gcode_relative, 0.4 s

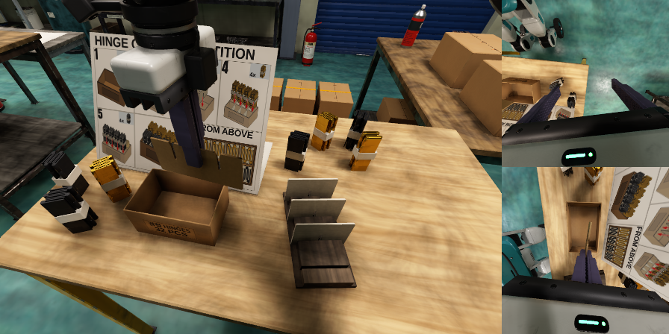R 421 67 172, 0 0 -100, 93 -37 0, 2. L 375 463 256, 0 0 -100, 0 100 0, 128. Base. Head -3 45. Camera 152 -4 414, 71 -4 -71, -5 -100 0

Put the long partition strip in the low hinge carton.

T1 G91 G1 X0.1 Y-0.8 Z-0.2 A0.0 B0.0 C0.0 S0.1
M100 (base) 13.9 0.9 6.4
